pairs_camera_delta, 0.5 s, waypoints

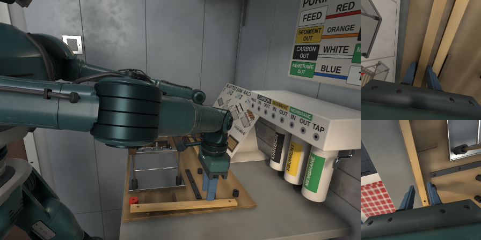R 78 199 602, -7 95 30, -17 -31 93, 32. L 86 88 1066, 3 95 32, -98 8 -17, 28. Base. Camera 432, 3 -95 -31

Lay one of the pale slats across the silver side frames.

R: position x=+0 y=+0 z=+0 | L: position x=+0 y=-4 z=-1 rotation rx=+0.5 ry=-0.1 rz=+0.2 grip=-28 | base forward=-1 left=+0 turn_left=+0.0
